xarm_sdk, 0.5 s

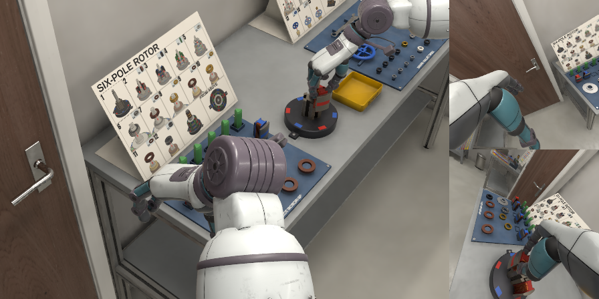R 655 -408 136, 9 -4 -100, 63 77 3, 10, tips 21 37 152, 23 79 155, 9 56 78. L 586 357 437, 0 0 -100, -100 0 0, 119, tips 21 14 152, 30 -130 154, 6 -130 154. Camera 219 851 1242, 36 -60 -72, -86 -51 0
right.set_servo_cartesian([654.9, -408.1, 136.2, 178.3, 5.3, 140.5])
right.set_gripper_position(68)
right.move_thumb(21.3, 37.5, 152.5)
right.move_index(23.3, 78.7, 154.5)
right.move_middle(9.0, 56.2, 78.2)
left.set_servo_cartesian([585.5, 356.6, 436.9, 180.0, 0.0, -90.0])
left.set_gripper_position(850)
left.move_thumb(21.4, 13.5, 151.9)
left.move_index(29.9, -129.6, 153.6)
left.move_middle(5.8, -130.1, 154.5)

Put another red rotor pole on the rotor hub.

right.set_servo_cartesian([654.4, -407.5, 131.8, 178.3, 5.4, 140.5])
right.set_gripper_position(0)
right.move_thumb(23.2, 57.8, 146.3)
right.move_index(26.4, 58.2, 147.9)
right.move_middle(9.0, 56.2, 78.1)
left.set_servo_cartesian([585.3, 356.8, 436.9, 180.0, 0.0, -90.0])
